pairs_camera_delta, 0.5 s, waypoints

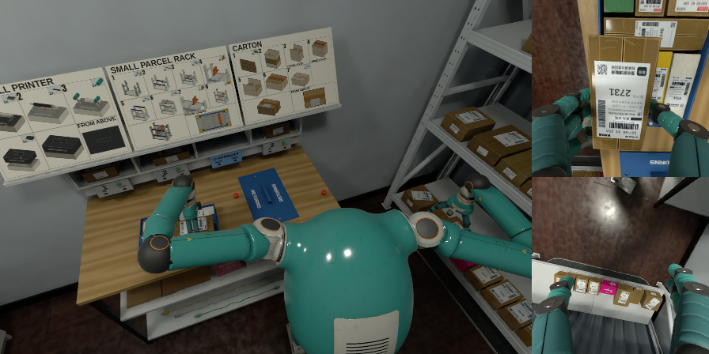R 749 182 1168, 3 67 74, -59 -58 56, 126, tips 0 -75 146, 12 74 147, -12 74 147. L -281 196 1120, -1 72 69, -22 -68 70, 69, tips 0 43 145, 12 -43 146, -12 -43 147. Base. Camera 1084, -3 -67 -74

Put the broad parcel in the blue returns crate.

R: position x=+0 y=+0 z=+0 index index_x=+0 index_y=+0 index_z=+0 middle middle_x=+0 middle_y=+0 middle_z=+0 | L: position x=+3 y=+2 z=+3 rotation rx=+0.0 ry=+0.0 rz=+0.1 grip=-15 thumb thumb_x=+0 thumb_y=-30 thumb_z=-7 index index_x=+0 index_y=+24 index_z=-4 middle middle_x=+0 middle_y=+25 middle_z=-4
